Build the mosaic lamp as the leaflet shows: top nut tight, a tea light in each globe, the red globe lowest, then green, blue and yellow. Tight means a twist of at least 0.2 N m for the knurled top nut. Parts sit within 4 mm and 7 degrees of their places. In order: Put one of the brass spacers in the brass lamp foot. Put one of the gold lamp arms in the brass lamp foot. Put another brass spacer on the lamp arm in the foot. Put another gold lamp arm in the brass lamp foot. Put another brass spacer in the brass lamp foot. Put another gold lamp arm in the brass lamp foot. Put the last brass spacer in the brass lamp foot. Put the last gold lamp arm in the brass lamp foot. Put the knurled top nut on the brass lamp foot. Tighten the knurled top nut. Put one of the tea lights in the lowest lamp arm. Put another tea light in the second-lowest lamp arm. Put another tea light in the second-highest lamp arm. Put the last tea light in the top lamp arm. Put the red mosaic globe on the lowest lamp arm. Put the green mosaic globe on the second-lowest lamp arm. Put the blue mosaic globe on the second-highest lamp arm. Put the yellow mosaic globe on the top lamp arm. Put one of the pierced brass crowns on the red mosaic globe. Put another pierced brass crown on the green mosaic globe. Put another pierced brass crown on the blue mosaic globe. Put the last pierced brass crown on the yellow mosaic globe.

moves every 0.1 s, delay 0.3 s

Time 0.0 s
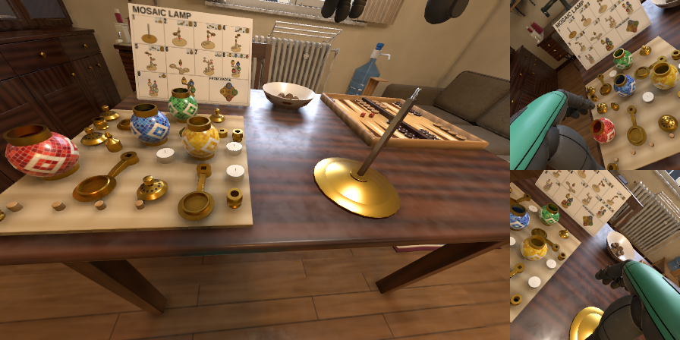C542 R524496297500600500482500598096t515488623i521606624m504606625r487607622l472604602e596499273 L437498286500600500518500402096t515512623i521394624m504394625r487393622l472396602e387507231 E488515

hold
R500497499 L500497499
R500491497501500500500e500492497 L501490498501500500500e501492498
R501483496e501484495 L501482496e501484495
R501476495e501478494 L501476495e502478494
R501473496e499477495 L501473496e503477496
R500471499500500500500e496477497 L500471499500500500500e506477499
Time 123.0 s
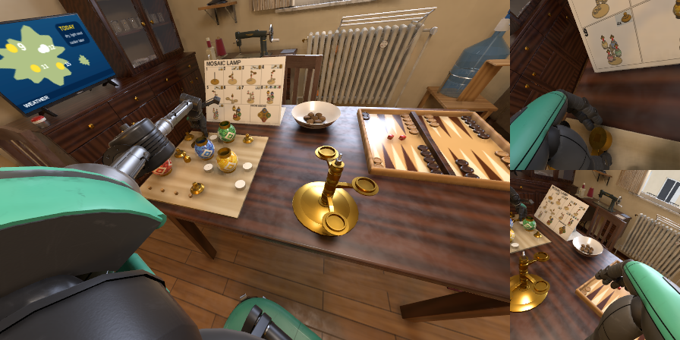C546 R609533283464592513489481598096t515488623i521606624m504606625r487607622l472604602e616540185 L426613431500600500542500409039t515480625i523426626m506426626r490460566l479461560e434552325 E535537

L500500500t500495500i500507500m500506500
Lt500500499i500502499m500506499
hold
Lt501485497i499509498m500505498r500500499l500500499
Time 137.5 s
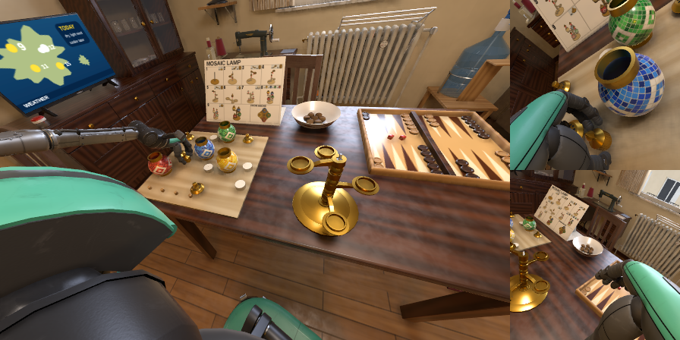C546 R609533283464592513489481598096t515488623i521606624m504606625r487607622l472604602e616540185 L416612384500600500490500400037t515479624i524428625m506428625r490460566l479461560e389524290 E535537

L500500501
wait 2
L500499500
hold
Lt500498500i500503500m501502500
Lt500495500i500505500m501505500
Li500505500
Lt500496500i500505500m500505500
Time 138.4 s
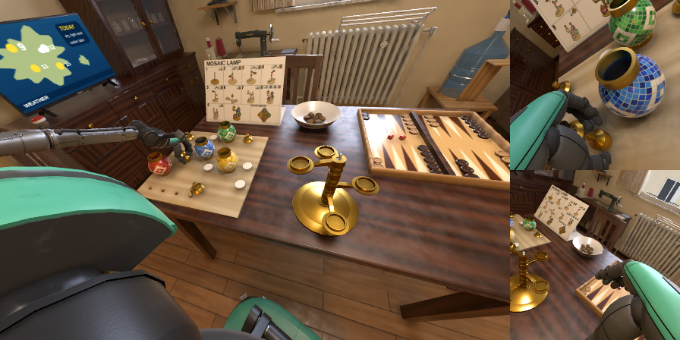C546 R609533283464592513489481598096t515488623i521606624m504606625r487607622l472604602e616540185 L416612384500600500490500400037t515479624i524428625m506428625r490460566l479461560e389524290 E535537

Lt500496500i500505500m500505500
Lt500496500i500505500m500505500
Lt500496500i500505500m500505500
Lt500499500i500501500m500501500
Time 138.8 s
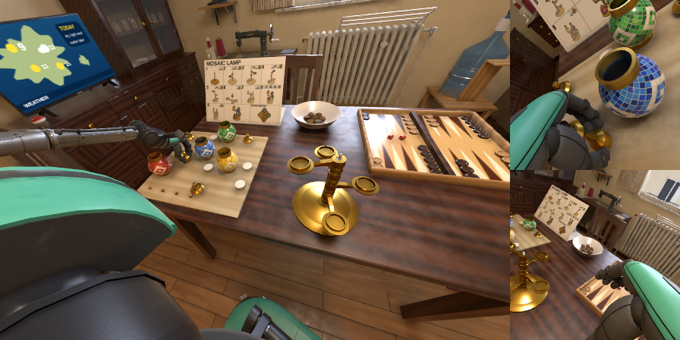C546 R609533283464592513489481598096t515488623i521606624m504606625r487607622l472604602e616540185 L416612384500600500490500400026t515474624i524433625m507433625r490460566l479461560e389524290 E535537

Lt501493498i499503499m499503499r500500499l500500499
Lt501486496i499505498m499506497r500500497l500500497
Lt501482494i499508497m499508496
L500499500t501484495r500500497l501500497
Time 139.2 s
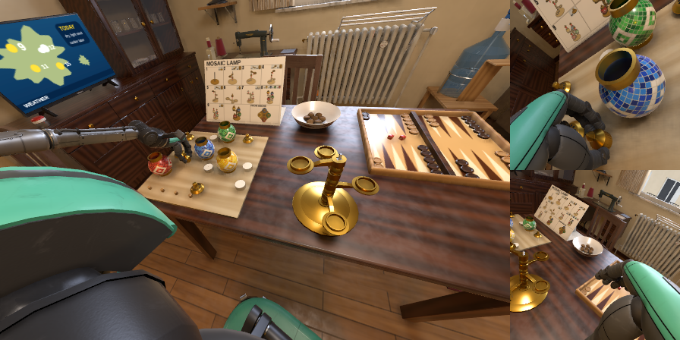C546 R609533283464592513489481598096t515488623i521606624m504606625r487607622l472604602e616540185 L416612384500600500490500400021t515473625i524437626m507436626r490460566l479461560e389524290 E535537

L500497500t501483496i498509498m500509497r500500497
L500493500r500500497l500500498
L500489500t501483495r500500497l500500498
L500485500
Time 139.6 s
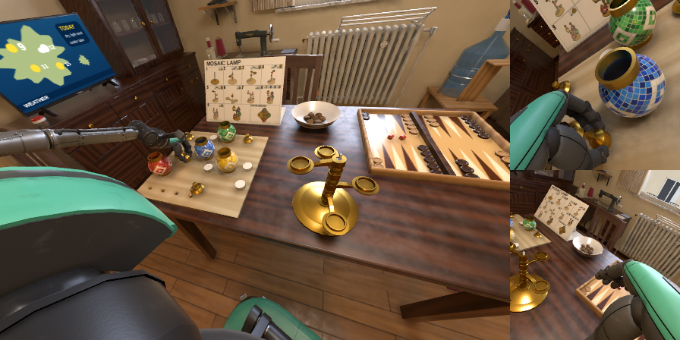C546 R609533283464592513489481598096t515488623i521606624m504606625r487607622l472604602e616540185 L416612384500600500490500400018t515471624i524438625m506437625r490460563l479461556e389524290 E535537

L500482499r500500497l500499498
L500482500
L500485500
L500491500i499509497r499499499l500499499
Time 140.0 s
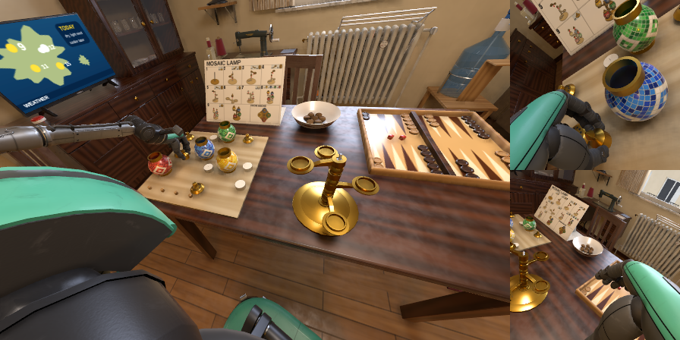C546 R609533283464592513489481598096t515488623i521606624m504606625r487607622l472604602e616540185 L416607384500600500490500400018t515471624i523438626m506437626r491460560l479461554e388523288 E535537

hold
hold
Lr500499499l500499499
L501498499
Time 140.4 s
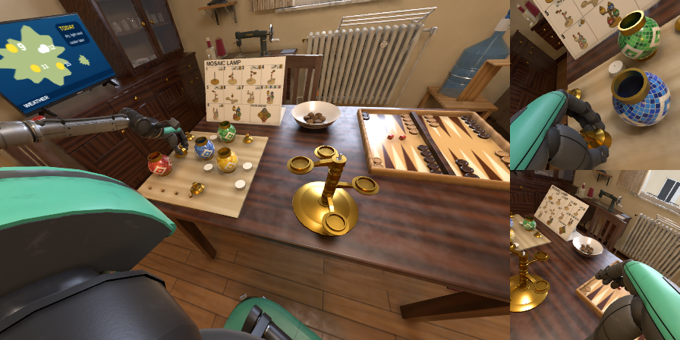C546 R609533283464592513489481598096t515488623i521606624m504606625r487607622l472604602e616540185 L416602384500600500490500400018t515471624i524438626m506437626r490460557l478459552e388521286 E535537

L503490498500499499500e498501496
L507480497500497499500r500498499
L516472492500495500500
L527468486500493500500
L536468481500490500500
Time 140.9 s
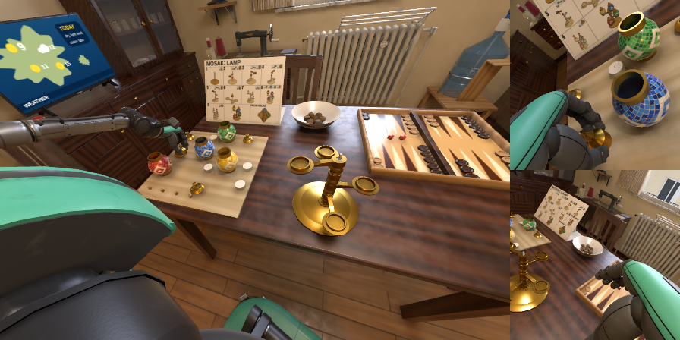C546 R609533283464592513489481598096t515488623i521606624m504606625r487607622l472604602e616540185 L416600384500600500491500400018t515471624i524438626m506437626r490459556l478458551e387521286 E535537

L542470478500488500500
L545473477499488500500
L546476477499487500500
L547478477499487500500
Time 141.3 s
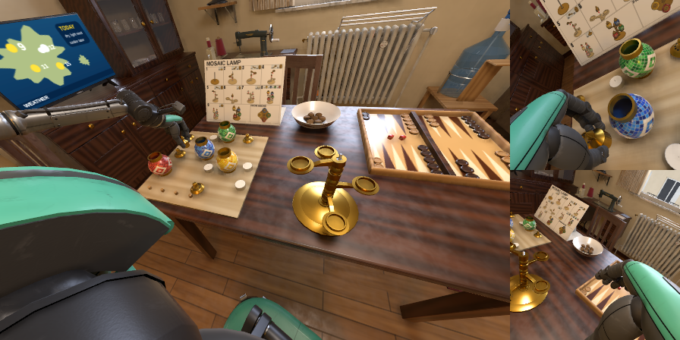C546 R609533283464592513489481598096t515488623i521606624m504606625r487607622l472604602e616540185 L427588379500600500501500400018t515471624i524438626m506437626r490457556l478458551e386518282 E535537

L548479477499487500500
L549481476499487500500
L549482476499487500500
L549483476499487500500
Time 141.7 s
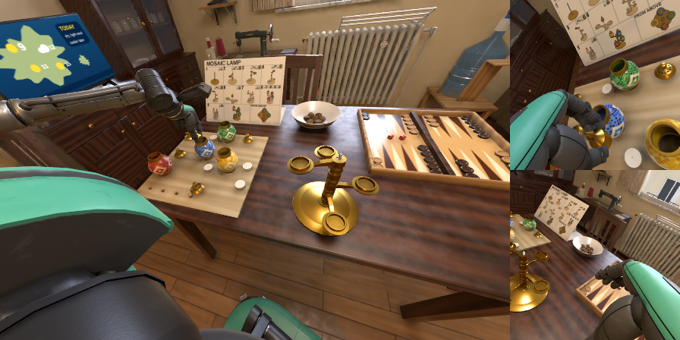C546 R609533283464592513489481598096t515488623i521606624m504606625r487607622l472604602e616540185 L446577369500600501520501402018t515471624i524438626m506437626r490457556l478458551e388519286 E535537

L547484477499487500500
L535489482499490500500e536529537
L522493489499494500500e525512522
L515495492499497500500e516496513
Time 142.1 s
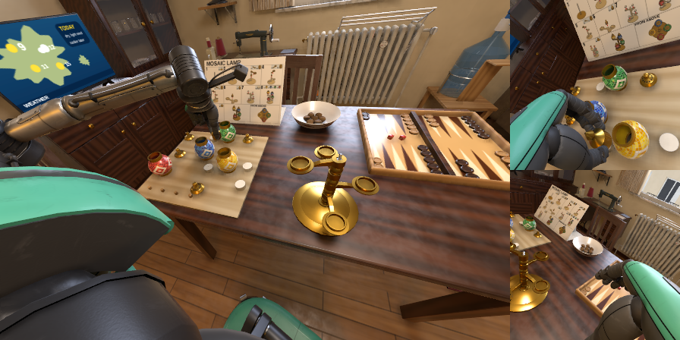C546 R609533283464592513489481598096t515488623i521606624m504606625r487607622l472604602e616540185 L466569359500600501539501408018t515471624i524438626m506437626r490457556l478458551e396531303 E535537

L514496492499497500500e511485510
L514496493499497500500e511480509
L514496494500497500500e511479508
L513495494500496500500e511478507
